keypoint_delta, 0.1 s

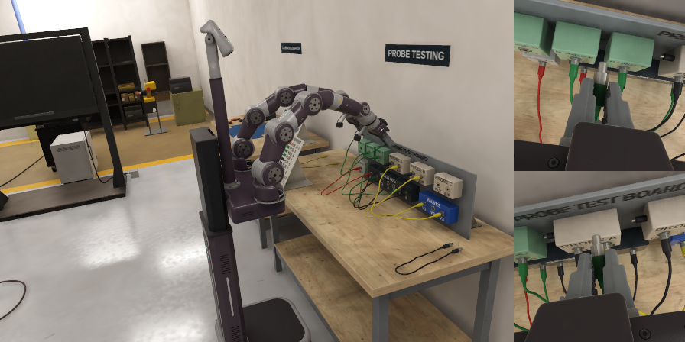R 540 543 1632, 62 76 19, 29 0 -96, 13. L 480 540 1820, 52 84 16, 29 0 -96, 13. Base. Camera 867, -4 35 93, 99 10 0

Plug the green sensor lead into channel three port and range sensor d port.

R494524529503500487496500511 L492507531496500512503500487 B500500500
